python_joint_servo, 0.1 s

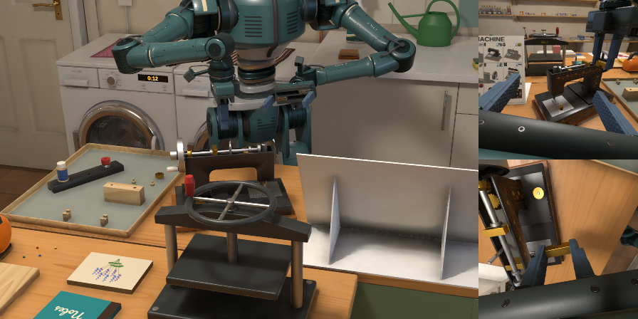R joints 73 54 -66 103 -98 102 -36, 458 -268 222, 0 0 -100, -99 13 0, 33. L joints 65 27 -106 124 -34 -63 -95, 415 -72 229, 76 -64 -6, -64 -74 -21, 110. Torso joints 506. Base. Camera 2088 -742 888, -87 27 -42, 31 95 -3
right.servo_j([1.274, 0.937, -1.154, 1.803, -1.703, 1.781, -0.622])
right.gripper.move(0.033)
left.servo_j([1.133, 0.473, -1.844, 2.171, -0.601, -1.093, -1.656])
left.gripper.move(0.110)
torso.move(0.506)
base.move(0.000, 0.000, 0.000)

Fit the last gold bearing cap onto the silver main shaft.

right.servo_j([1.324, 0.812, -1.163, 1.672, -1.720, 1.813, -0.603])
right.gripper.move(0.000)
left.servo_j([1.133, 0.473, -1.844, 2.170, -0.601, -1.092, -1.655])
